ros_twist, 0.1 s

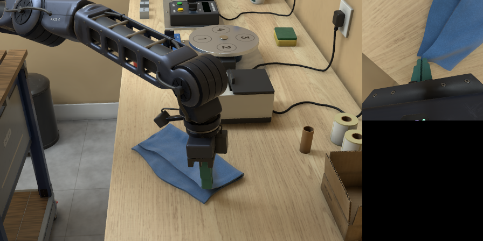R -582 -851 948, -8 -8 -99, 97 -24 -5, 2. Camera -1291 -765 1574, 83 -4 -56, -5 -100 -1

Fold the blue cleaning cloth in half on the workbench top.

twist: {linear: {x: -0.003, y: -0.001, z: -0.025}, angular: {x: 0.04, y: -0.02, z: 0.05}}
gripper: {position: 0.013}
